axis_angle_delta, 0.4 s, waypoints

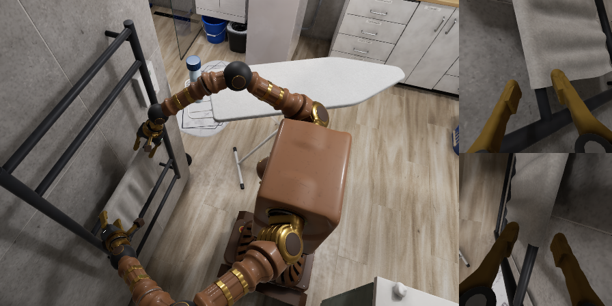R 621 18 1070, 37 26 -89, 92 1 39, 48. L 603 306 1053, 71 -50 -49, -57 0 -82, 45. Camera 104 487 2017, 18 -50 -85, -94 -33 0

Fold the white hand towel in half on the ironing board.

right position: 0.4 0.1 -0.1; rotation: 0.35 -0.92 -0.18 0.4
left position: 0.0 0.0 0.0; rotation: 0.28 0.07 -0.96 0.1
